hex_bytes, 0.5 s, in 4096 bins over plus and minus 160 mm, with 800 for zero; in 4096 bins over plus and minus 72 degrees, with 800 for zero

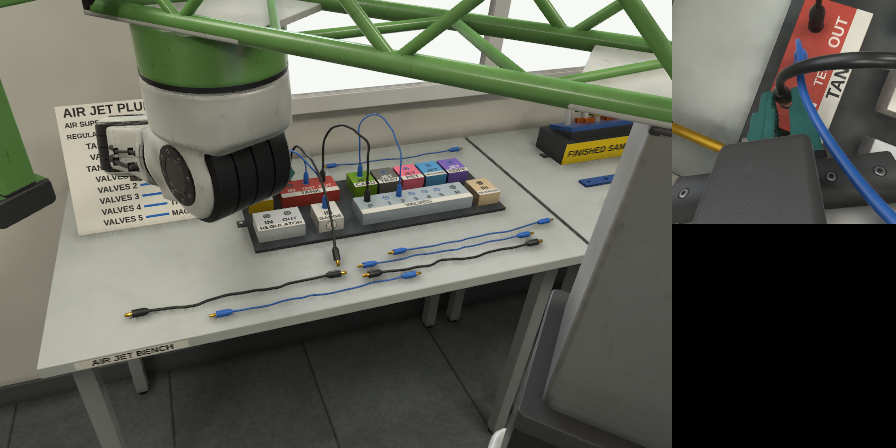R -113 666 1174, 41 79 46, 74 0 -67, 15. Base. Camera 755, 1 57 82, 100 -2 0

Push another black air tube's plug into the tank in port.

7D8804847800800800FF8800800800
